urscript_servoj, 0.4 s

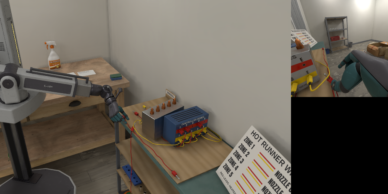R joints -27 73 66 -66 -69 153, 673 118 933, 73 -7 -68, 3 -99 13, 22, tips 15 17 122, 15 73 123, 6 36 86, -8 32 78, -18 33 70. Torso joints 704. Base. Camera 1069 -1267 1884, -17 86 -48, 98 21 1
servoj([-0.4752, 1.2744, 0.066, -1.1558, -1.1993, 2.6713])
rq_move(194)
set_thumb([0.015, 0.017, 0.122])
set_index([0.015, 0.073, 0.123])
set_middle([0.006, 0.036, 0.086])
set_ring([-0.008, 0.032, 0.078])
set_little([-0.018, 0.033, 0.070])
set_torso([0.704])
set_base([0.000, 0.000, 0.0000])

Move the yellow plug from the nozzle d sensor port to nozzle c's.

servoj([-0.4907, 1.2427, 0.076, -1.1738, -1.2095, 2.7164])
rq_move(246)
set_thumb([0.016, 0.035, 0.118])
set_index([0.017, 0.052, 0.119])
set_middle([0.007, 0.035, 0.084])
set_ring([-0.008, 0.031, 0.075])
set_little([-0.017, 0.032, 0.068])
set_base([0.000, 0.000, 0.0001])
